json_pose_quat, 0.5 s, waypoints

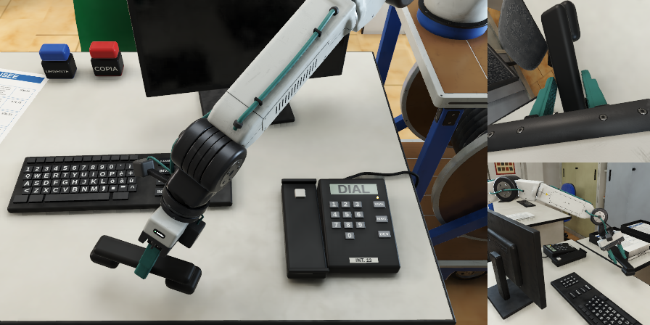R 905 635 94, 46 25 -86, -30 -86 -41, 39. Camera 759 1017 768, 0 -66 -75, -100 0 0
{"arm": {"position": [0.905, 0.635, 0.094], "rotation": [0.174, -0.942, 0.199, -0.205], "gripper": 0.039}}

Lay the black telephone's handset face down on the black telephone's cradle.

{"arm": {"position": [0.821, 0.595, 0.111], "rotation": [0.229, -0.959, -0.090, -0.142], "gripper": 0.001}}
